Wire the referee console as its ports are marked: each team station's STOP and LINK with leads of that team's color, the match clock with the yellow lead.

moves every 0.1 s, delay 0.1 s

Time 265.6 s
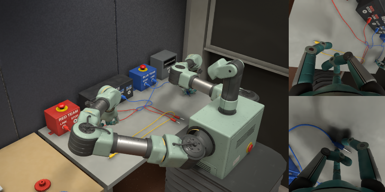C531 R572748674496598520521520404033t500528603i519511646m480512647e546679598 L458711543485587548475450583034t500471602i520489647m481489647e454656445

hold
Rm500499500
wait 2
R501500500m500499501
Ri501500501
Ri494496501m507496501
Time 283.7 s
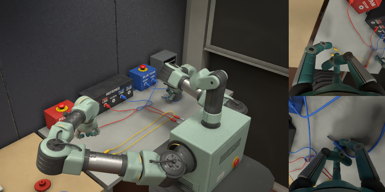C531 R538747656457586527573550454023t500528603i514507648m486507648e533669583 L438711523485587548475450583034t500471602i520489647m481489647e434656425

Ri505504503m496503503
Ri506504503m495503503
hold
hold
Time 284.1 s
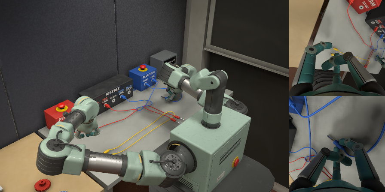C531 R538747656457586527573551454025t500528603i515507649m486507649e533669583 L438711523485587548475450583034t500471602i520489647m481489647e434656425

hold
hold
Ri487494494m513494493
Ri483492491m515493492
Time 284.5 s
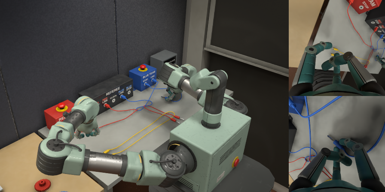C531 R538747656457586527573550454024t500528603i515507649m486506649e533669583 L438711523485587548475450583034t500471602i520489647m481489647e434656425

hold
Ri487497494m512498495
Ri488500495m513500495
hold
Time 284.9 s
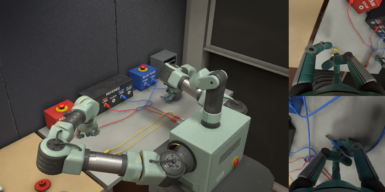C531 R538748656457586526573550454020t500528603i512502647m487503648e533669583 L438711523485587548475450583034t500471602i520489647m481489647e434656425

Rt500500499
hold
hold
hold
R501492499
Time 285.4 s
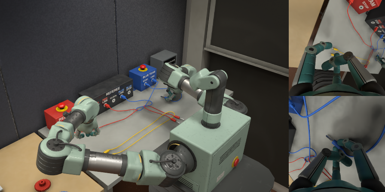C531 R538748656457586527573550454020t500528602i512503647m487503648e533669583 L438711523485587548475450583034t500471602i520489647m481489647e434656425

R500484499
R496471498
R491460496500501500500e495476489
R482449494501502500500e490470481
